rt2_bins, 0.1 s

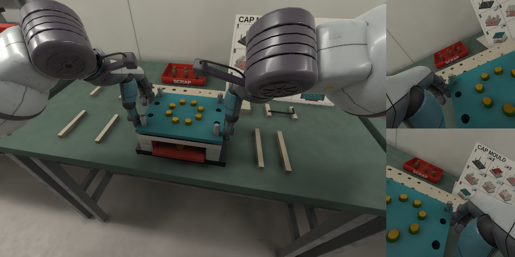R 609 -69 105, 2 12 -99, 98 -22 0, 79, tips 19 10 153, 32 113 154, 9 105 155. L 642 173 105, 0 -12 -99, -100 2 0, 79, tips 18 -10 153, 32 -113 154, 9 -106 154. Base. Camera 260 5 413, 71 4 -70, 6 -100 0

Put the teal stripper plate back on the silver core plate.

0 128 124 128 128 128 128 88 128 128 128 128 128 128 128 128 128 129 132 128 128 128 128 88 128 128 128 128 128 128 128 128 128 128 128 128
